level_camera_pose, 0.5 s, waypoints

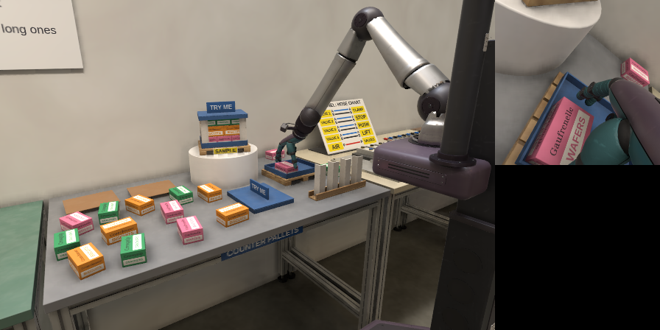R 154 376 1254, -3 100 0, -51 -1 86, 96, tips 15 -12 123, 24 106 124, 6 107 125, -10 40 66, -21 39 59. Base. Camera 1275, -1 29 96, 100 3 0
R539594564497600500449499586096t500500500i500500500m500500500r500500500l500500500 B500500500

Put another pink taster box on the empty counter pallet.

R541579565498600499449500586096t500500501i500500501
